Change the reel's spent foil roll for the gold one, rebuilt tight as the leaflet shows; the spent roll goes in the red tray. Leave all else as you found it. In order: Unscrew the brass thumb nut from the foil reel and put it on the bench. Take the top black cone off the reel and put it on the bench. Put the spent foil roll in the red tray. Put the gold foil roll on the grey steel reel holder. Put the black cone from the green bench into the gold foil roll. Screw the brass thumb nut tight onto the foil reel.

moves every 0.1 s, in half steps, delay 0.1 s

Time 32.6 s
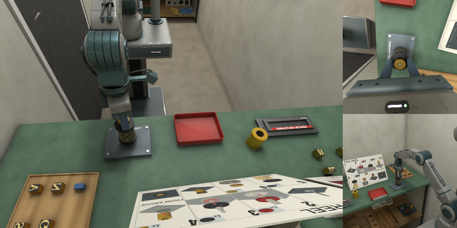C550 R470610331500600500521500402040e460527415

R500498500500618500500
R498500501500618500500e532504503
R500500500500618500500
R500500500500618500500
R500500500500618500500
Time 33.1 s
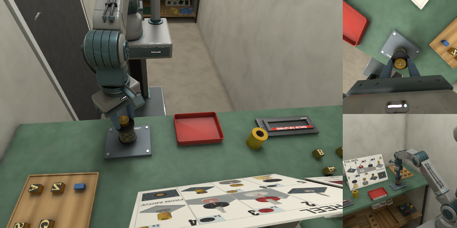C550 R470609331500600500420500440040e468527416

R500502500500620500500
R501500502500620500500
R500500500500618500500
R498498501500618500500e530514500
R500500500500618500500
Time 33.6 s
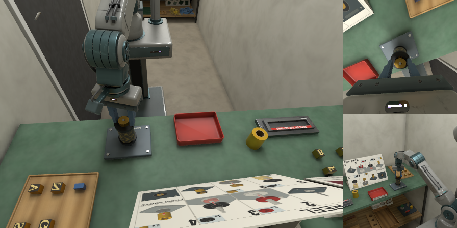C550 R470610331500600500408500540040e475530417

R500500500500618500500
R497500500500618500500
R498500501500620500500
R500502500500620500500
R500500500500618500500
